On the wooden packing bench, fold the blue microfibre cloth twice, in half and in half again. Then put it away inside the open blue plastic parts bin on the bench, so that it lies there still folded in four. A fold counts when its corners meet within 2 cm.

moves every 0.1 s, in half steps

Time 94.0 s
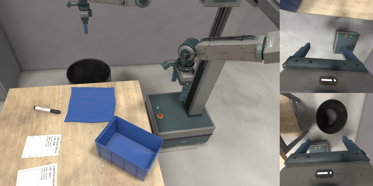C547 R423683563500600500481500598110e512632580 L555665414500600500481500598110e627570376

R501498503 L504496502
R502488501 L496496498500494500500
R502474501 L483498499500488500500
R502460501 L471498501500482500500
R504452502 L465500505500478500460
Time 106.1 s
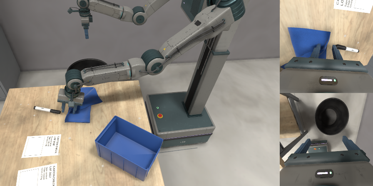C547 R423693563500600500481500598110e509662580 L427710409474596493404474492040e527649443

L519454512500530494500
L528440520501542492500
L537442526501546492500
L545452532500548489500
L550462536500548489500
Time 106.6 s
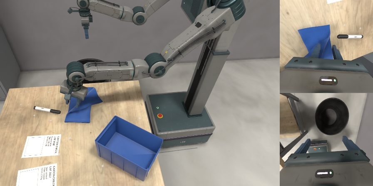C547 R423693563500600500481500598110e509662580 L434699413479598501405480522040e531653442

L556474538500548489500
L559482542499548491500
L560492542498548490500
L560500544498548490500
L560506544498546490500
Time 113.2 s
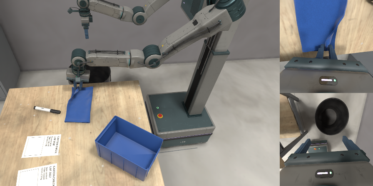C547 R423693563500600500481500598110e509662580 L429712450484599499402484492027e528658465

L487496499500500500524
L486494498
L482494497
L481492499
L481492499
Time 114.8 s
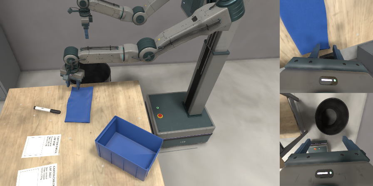C547 R423693563500600500481500598110e509662580 L424708450488599502403488521044e520647463

L510482502499544493500
L510482502498544495500
L512482503498544495500
L514486503498544495500
L515486506496544494500
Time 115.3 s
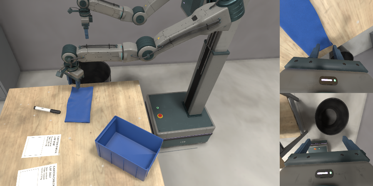C547 R423693563500600500481500598110e509662580 L425705450494600504415493552044e519645463

L515488506496544494500
L517490505496544494500
L518492503495544496500
L518494503495544496500
L517496505495544496500
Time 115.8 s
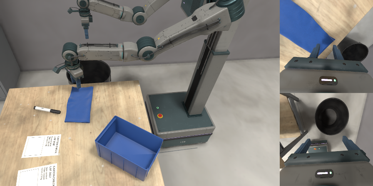C547 R423693563500600500481500598110e509662580 L428704451498600501436498577044e520647464

L516496504495544496500
L517498505495544496500
L517498505494544498500
L517500505494544498500
L517500505494544498500
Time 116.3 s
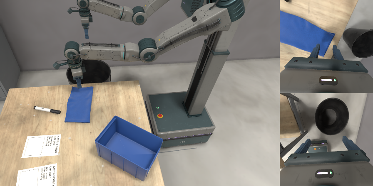C547 R423693563500600500481500598110e509662580 L431704452500600498461502592044e521650466

L517498505494544498500
L519500506492544499500
L517500505492540499500
L512498503496528500500
hold
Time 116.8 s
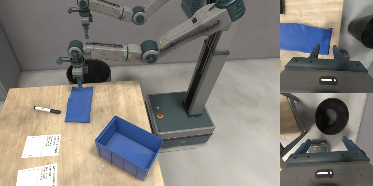C547 R423693564500600500481500598110e509662580 L434705453500600493492507599044e524654469

L504498500
hold
hold
L506520496
L508542492498498499500
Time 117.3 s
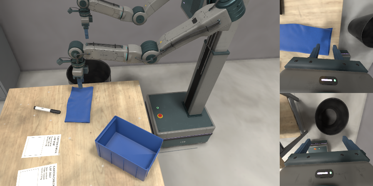C547 R423693564500600500481500598110e509662580 L435706453500600493493507599044e525655469

L508554492
L506546496
L504528500
L504514502500500500491
L503504497
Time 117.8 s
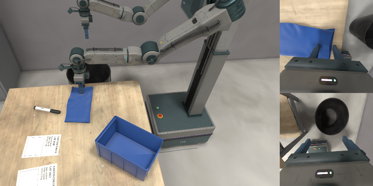C547 R423693563500600500481500598110e509662580 L435714452501600492492508599044e525655468

L503502493502500501490
L505502489
L503502486502500501490
L505504487500500500490
L503504486500500500490
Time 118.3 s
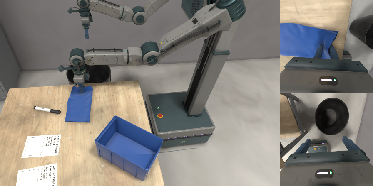C547 R423693564500600500481500598110e509662580 L435714450500600493492507599024e525655467

L505504487500500500490
L503506486500500500490
L505506489501500498493
L504504491501500498495
hold
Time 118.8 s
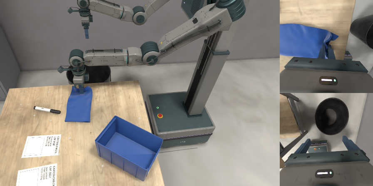C547 R423693564500600500481500598110e509662580 L435714448500600493492507599008e525654465

L505500493
L506480492
L506458485499500502500
L506432470
L506418459500500504500
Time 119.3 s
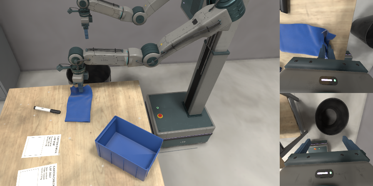C547 R423693563500600500481500598110e509662580 L436707444500600493492507599008e526655464

L507436466
L506464481
hold
hold
hold
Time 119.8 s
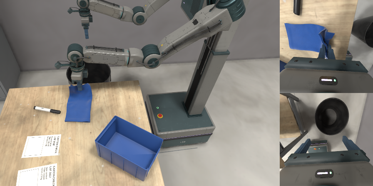C547 R423693563500600500481500598110e509662580 L436701441499600493492507599008e526655461

hold
L506476466
L510458428501500503500
L514458393
L516480383501500503500
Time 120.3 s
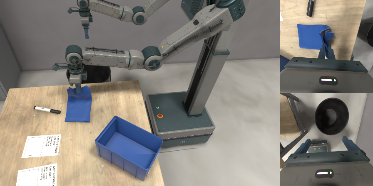C547 R423693564500600500481500598110e509662580 L437696429498600494491506599008e526654455

L513510389501500503500
L511534405500500504500
L507548431
L505552457
L504550476499500502500
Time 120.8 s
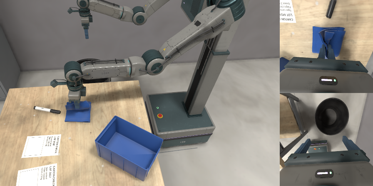C547 R423693563500600500481500598110e509662580 L438704412496600494491505599008e527650444

L505542489499500502511
L504528491
L504512491499500502523
L503500486
L503496486500500500512
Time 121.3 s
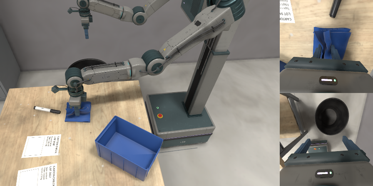C547 R423693563500600500481500598110e509662580 L439709409495600494491506599041e528650443

L505494483500500500500
L503494482500500500508
L503492482
L504490484
L504492491
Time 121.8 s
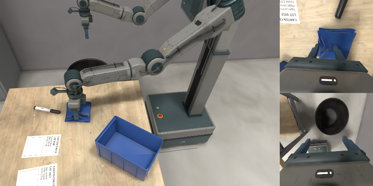C547 R423693563500600500481500598110e509662580 L439709405495600494491505599051e527647440

hold
hold
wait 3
L506496502
hold
hold
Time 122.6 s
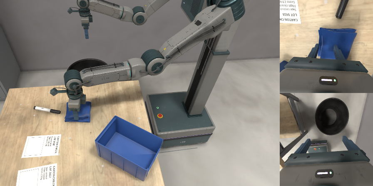C547 R423693563500600500481500598110e509662580 L439709405495600494491505599051e527647440

hold
L504490502502486501500
L506486502506472500512
L506482502508460501500
L506482502508456501500
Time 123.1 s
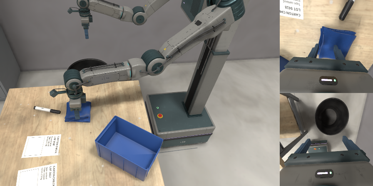C547 R423693563500600500481500598110e509662580 L439707405496600497475502597051e527647439

L507484505508456501500
L508484506508456501500
L508484508507456503500
L510484508507456503500
L510486508509458504500
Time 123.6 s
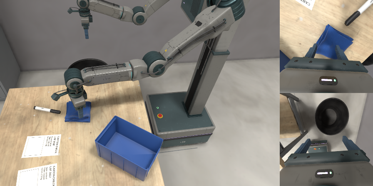C547 R423693563500600500481500598110e509662580 L441704406495600501445496584063e529648438

L511488509509458504500
L511490509508456506500
L513490510507456505500
L513490510507456505500
L512492512507458505500
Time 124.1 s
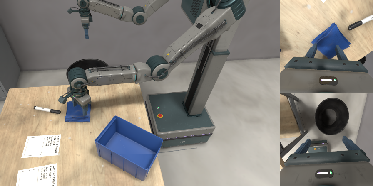C547 R423693563500600500481500598110e509662580 L443703408490599504422490561063e533653437

L512494512506458507500
L512496512506456507500
L513496510506456507500
L513496510506456507500
L513498510503458508500
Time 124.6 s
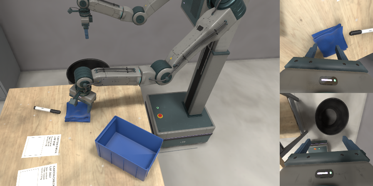C547 R423693563500600500481500598110e509662580 L445702410484599504407483533063e538659437

L512498512503458508500
L512498512503456508500
L512498512503456508500
L512498512503456508500
L513498510501460507500
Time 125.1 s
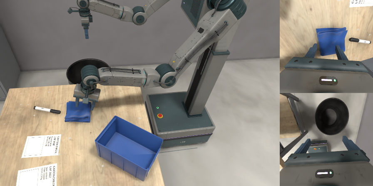C547 R423693563500600500481500598110e509662580 L447702412478597500403478501063e544666439

L510498508501472507500
hold
hold
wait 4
L500496500
hold
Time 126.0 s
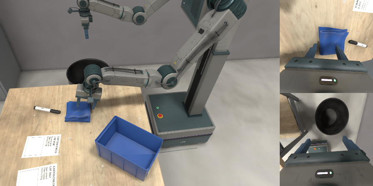C547 R423693563500600500481500598110e509662580 L448703413475597498403475492063e547668439

hold
hold
hold
L501520509498496499500
L499542513
L499554513499496497500
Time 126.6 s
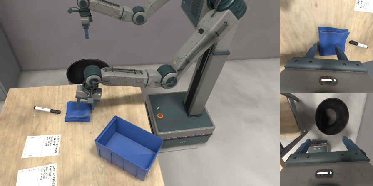C547 R423693563500600500481500598110e509662580 L448706413476597497403476491063e547668441

L500546506
L500528504
L501516503500500500489
L497506501
L494504500499500502478
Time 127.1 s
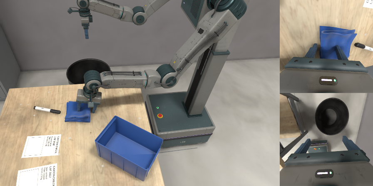C547 R423693563500600500481500598110e509662580 L447713414477597497403477490063e546669442

L487502499
L484504498499500502467
L486504498
L487506499500500500490
L487506499
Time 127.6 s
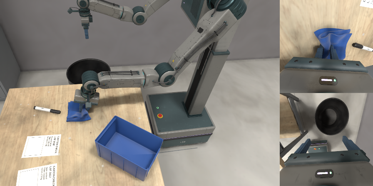C547 R423693563500600500481500598110e509662580 L444713414476597497404475490022e544667443

L487508499501500498490
L486510498501500498490
L487512499501500498493
L489512500500500500493
L494512500500500500494
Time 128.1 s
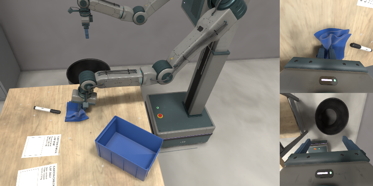C547 R423693564500600500481500598110e509661580 L441713413476597497403476490012e540664443

L498512499500500500494
L500508500501500498494
L500494500
L500474500
L502446501
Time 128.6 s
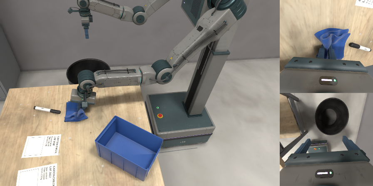C547 R423693563500600500481500598110e509662580 L440712413477597497403476490011e540664443

L502426501
L504434502
hold
hold
hold
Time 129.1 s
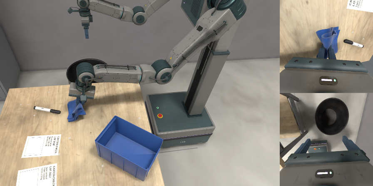C547 R423693563500600500481500598110e509662580 L441702413477597497403476490011e539663442

hold
hold
hold
hold
hold
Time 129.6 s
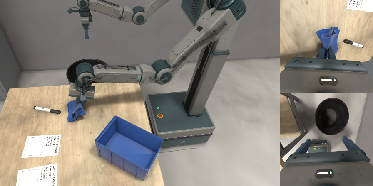C547 R423693563500600500481500598110e509662580 L440702413477597497403477490011e539663442

hold
L503492499499500502500
L509462495500506504500
L518426488500514504500
L532398474501520507500
L543392464501524507500
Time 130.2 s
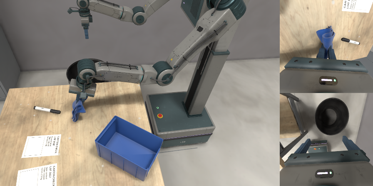C547 R423693563500600500481500598110e509662580 L442695412475597498403475494011e541662438

L557398452501524507500
L566408445501524507500
L575420438502524505500
L582428432502526505500
L586436427502526505500
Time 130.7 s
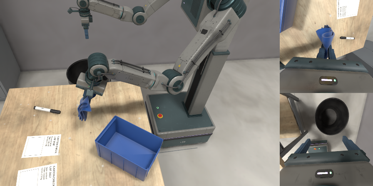C547 R423693563500600500481500598110e509662580 L456674399470595505405470512011e551660422

L590446424502526505500
L590454423502524505500
L591460421504524506500
L593466422504526506500
L596472420502526505500
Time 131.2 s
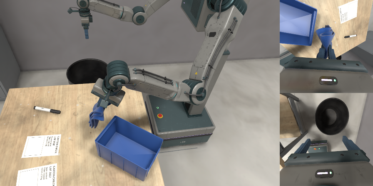C547 R423693563500600500481500598110e509662580 L475665382468594512410466528011e570653401

L596484420500524504500
L593494422500522504500
L586506427498520504500
L576512436497518503500
L552510459497512503500
